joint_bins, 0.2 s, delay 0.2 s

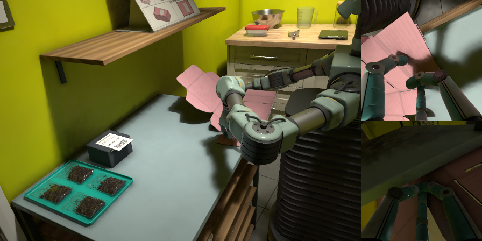R joints 59 22 -66 39 -55 123 -10, 535 -77 820, -32 91 28, -59 -42 69, 0, tips 0 -5 146, 6 3 146, -4 3 147. L joints 87 65 -80 125 -114 103 123, 393 258 813, 3 -21 -98, -7 97 -21, 49, tips 0 -21 117, 31 -20 145, -32 -21 147. Torso joints 186. Base. Camera 87 1147 1413, 45 -75 -48, -88 -47 -8

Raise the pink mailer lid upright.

133 126 128 125 122 132 114 87 128 128 128 128 128 128 128 128 128 128 128 128 128 128 128 128 87 128 128 128 128 128 128 128 128 128 128 128 128 128
